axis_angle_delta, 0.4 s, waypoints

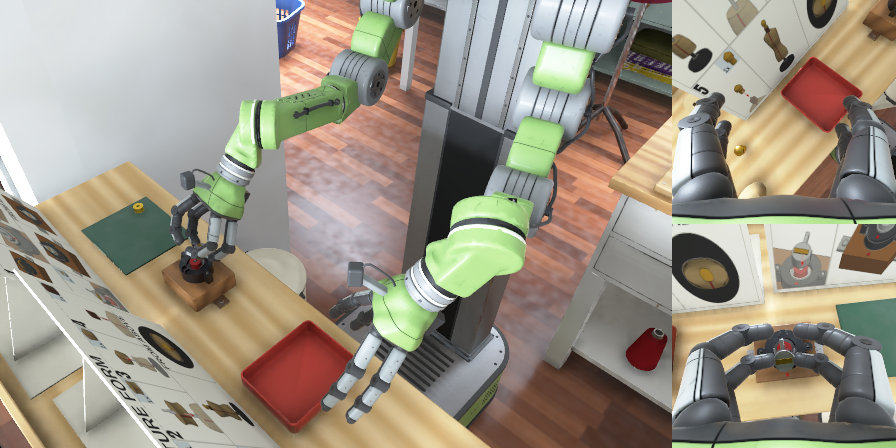R 564 -147 90, 67 -5 -75, -7 -100 0, 18, tips 19 -17 131, 18 17 131, -18 18 130, -18 -18 130. L 564 223 167, 47 -36 -81, -74 -66 -13, 126, tips 18 74 147, 18 -74 147, -18 -74 147, -18 74 147. Base. Camera 864 494 781, -52 -51 -68, -71 71 1

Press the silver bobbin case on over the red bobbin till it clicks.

right position: 0.9 0.0 -0.7; rotation: 0.29 -0.59 0.75 0.1; gripper: 1.8; thumb: 0.0 0.0 0.0; index: 0.0 0.0 0.0; middle: 0.0 -1.4 -0.5; ring: 0.0 1.3 -0.6
left position: 0.1 0.0 -0.1
base: 0.0 0.0 0.1
